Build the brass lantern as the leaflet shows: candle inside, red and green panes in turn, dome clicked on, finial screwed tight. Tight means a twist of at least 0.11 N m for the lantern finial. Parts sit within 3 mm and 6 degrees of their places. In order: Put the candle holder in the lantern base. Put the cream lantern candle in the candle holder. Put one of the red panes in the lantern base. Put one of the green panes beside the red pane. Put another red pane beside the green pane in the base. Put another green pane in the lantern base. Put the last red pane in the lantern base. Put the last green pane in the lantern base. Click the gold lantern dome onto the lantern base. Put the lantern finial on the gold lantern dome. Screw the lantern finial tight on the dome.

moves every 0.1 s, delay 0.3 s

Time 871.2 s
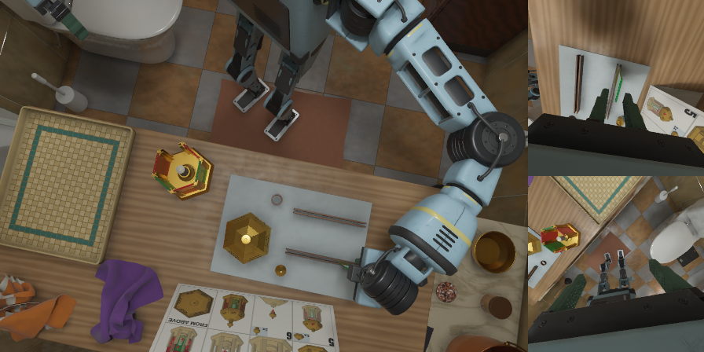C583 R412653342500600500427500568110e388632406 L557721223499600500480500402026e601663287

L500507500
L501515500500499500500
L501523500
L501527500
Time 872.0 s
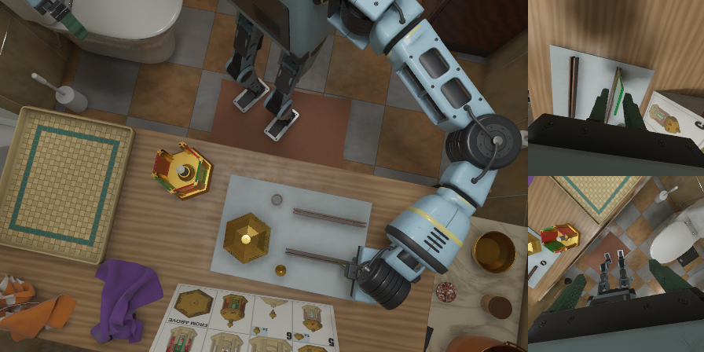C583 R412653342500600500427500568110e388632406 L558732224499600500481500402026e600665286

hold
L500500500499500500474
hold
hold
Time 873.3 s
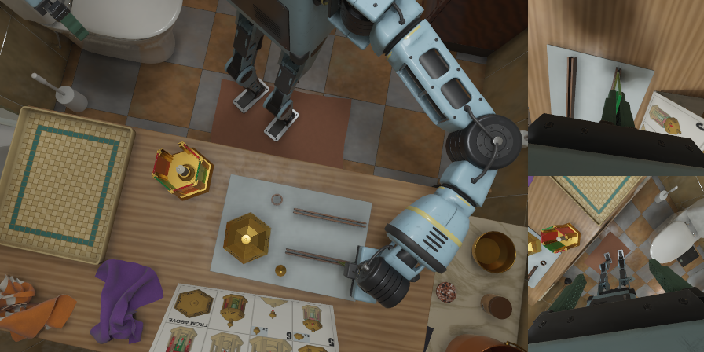C583 R412653342500600501427500568110e388632406 L558726224499600499481499402003e601664287

L452481530500494500500e490495493
L448485533500493500500
L447485534500493500500
L448489535501493500500
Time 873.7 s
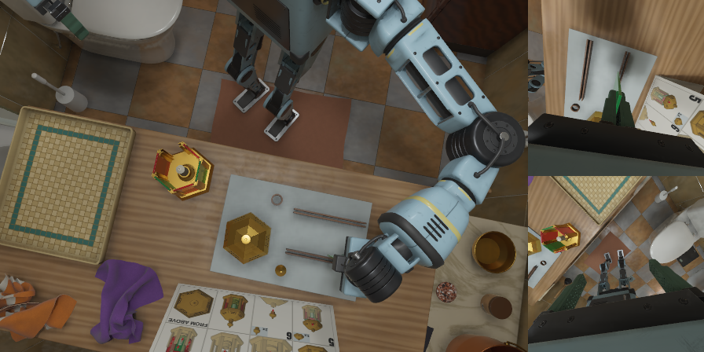C583 R412653342500600501427500568110e388632406 L543713233499600499488499401003e599662286

L447488534501492501500
L447488535501492501500e469495484
L448488534500493500500e465493484
L447488534500493500500e460494484
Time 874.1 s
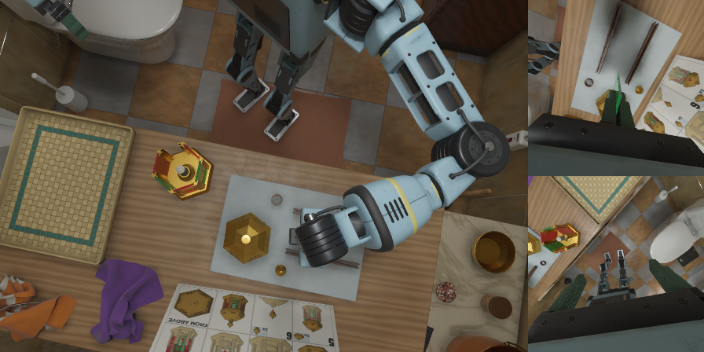C583 R412653342500600501427500568110e388632407 L520707247499600499499499400003e590661280

L447487534500493500500e457494487
L448489534500493500500e453494489
L447488535500493501500e450492492
L447490535501492500500e447493494
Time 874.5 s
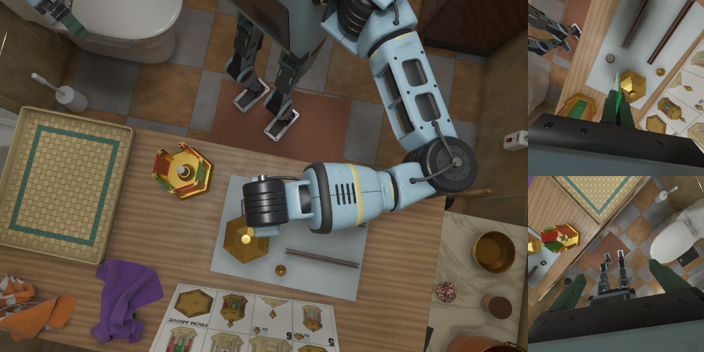C583 R412653342500600501427499568110e387632406 L497702262500600499510499400003e573658273

L446488535500492500500e445491498
L447489535500493501500e444491502
L448489533500493501500e446491507
L448491533500493500500e444492511
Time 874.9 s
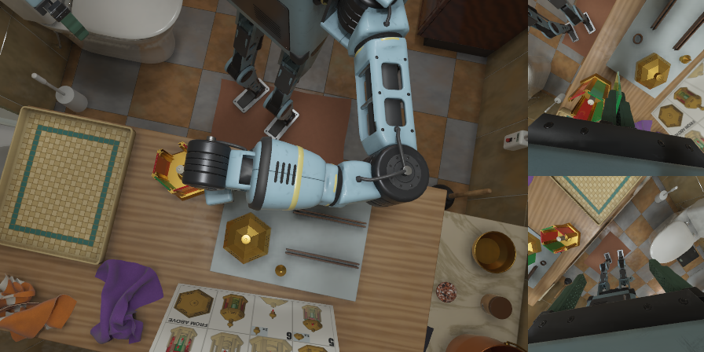C583 R412653341500600501427499568110e388632406 L474697277500600499521499402003e549655270

L450494532500493501500e448493515
L459502527500494501500
L475508516
L491513506500499500500
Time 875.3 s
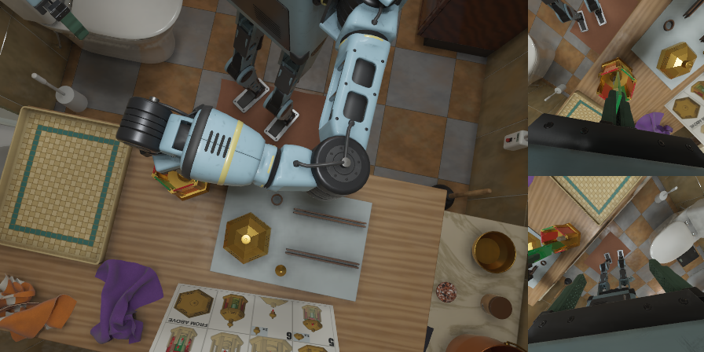C583 R412653342500600501427499568110e388632406 L452693291500600499531499405003e525651275

L499509500
hold
L501501500
hold
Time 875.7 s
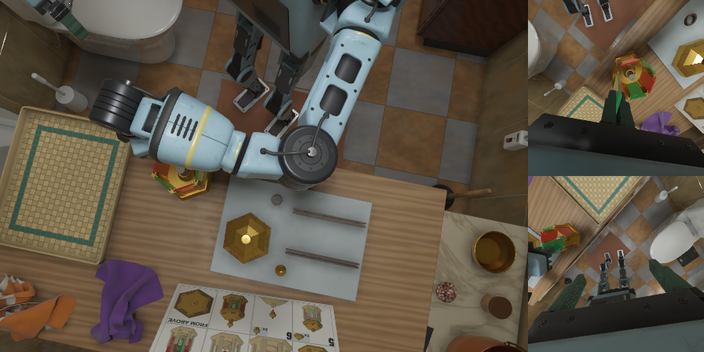C583 R412653342500600501427500568110e388632406 L445697296499600499534499406003e519652277

hold
L501504501
L502509502500501500500
L502510501
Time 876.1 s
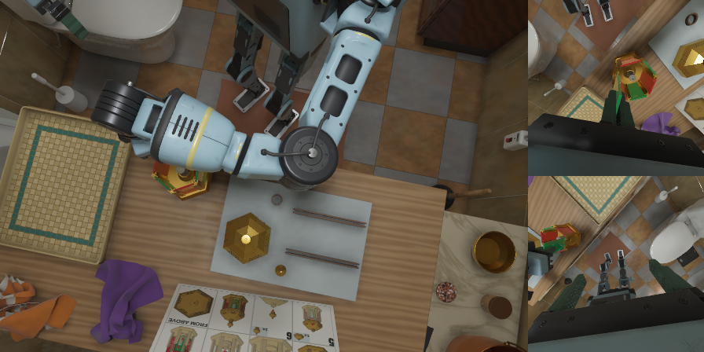C583 R412653342500600500427500568110e388632406 L445697296499600499534500406003e519653277

L501508500
L500508500
L500507500
L500504500
